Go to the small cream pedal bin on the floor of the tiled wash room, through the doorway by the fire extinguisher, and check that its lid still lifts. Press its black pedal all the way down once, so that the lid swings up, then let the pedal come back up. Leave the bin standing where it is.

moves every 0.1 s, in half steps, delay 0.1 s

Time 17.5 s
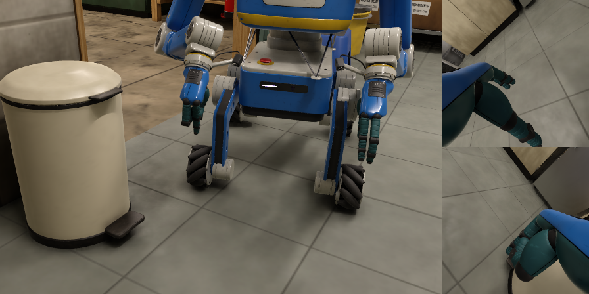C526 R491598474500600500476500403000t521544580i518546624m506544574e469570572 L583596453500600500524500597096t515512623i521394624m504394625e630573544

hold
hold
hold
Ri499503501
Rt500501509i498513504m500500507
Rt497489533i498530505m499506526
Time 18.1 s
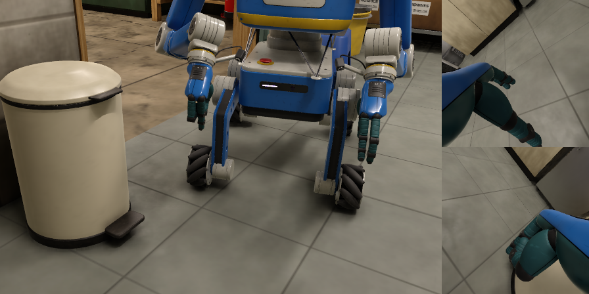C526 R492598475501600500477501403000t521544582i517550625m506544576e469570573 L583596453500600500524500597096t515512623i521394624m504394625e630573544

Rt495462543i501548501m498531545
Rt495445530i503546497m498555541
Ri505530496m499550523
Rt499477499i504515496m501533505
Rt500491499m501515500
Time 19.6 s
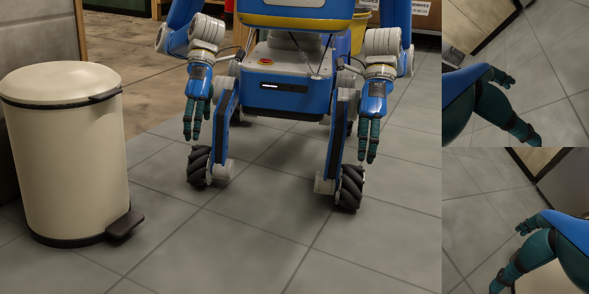C526 R492598475501600500477501403096t516488623i521606624m504606626e469570573 L583596453500600500524500597096t515512623i521394624m504394625e630573544

hold
hold
hold
hold
hold
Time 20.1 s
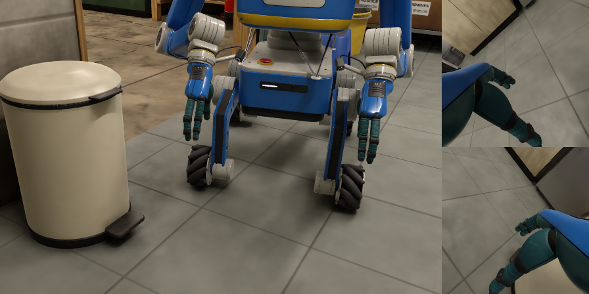C526 R492598475501600500477501403096t516488623i521606624m504606626e469570573 L583596453500600500524500597096t515512623i521394624m504394625e630573544

done
